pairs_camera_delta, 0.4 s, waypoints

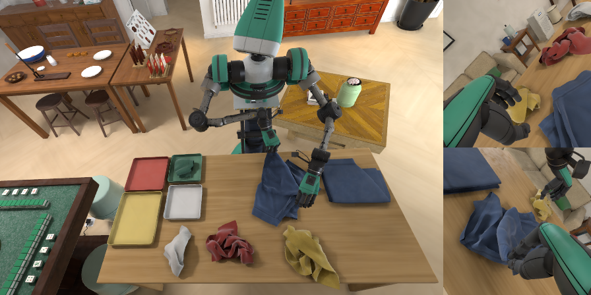R 279 10 1167, 10 61 79, 43 69 -58, 0, tips 15 39 125, 21 50 126, 7 48 126, -13 47 122, -28 49 109. L 359 236 983, -3 77 64, 49 -55 68, 40, tips 15 -19 124, 21 -74 125, 4 -74 126, -12 -75 122, -28 -77 109. Base. Camera 1108, -9 -61 -79

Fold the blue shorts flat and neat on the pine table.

R: position x=+13 y=-6 z=+50 rotation rx=+0.4 ry=+2.5 rz=+3.7 thumb thumb_x=+4 thumb_y=+37 thumb_z=-19 index index_x=-2 index_y=-20 index_z=-10 middle middle_x=-2 middle_y=-11 middle_z=-7 ring ring_x=+0 ring_y=+0 ring_z=+0 | L: position x=-10 y=+11 z=+13 rotation rx=+1.5 ry=+0.7 rz=-0.7 grip=+1 thumb thumb_x=+0 thumb_y=+0 thumb_z=+0 index index_x=+0 index_y=+0 index_z=+0 ring ring_x=+0 ring_y=+0 ring_z=+0 little little_x=+0 little_y=+0 little_z=+0 | base forward=+0 left=+0 turn_left=+0.0
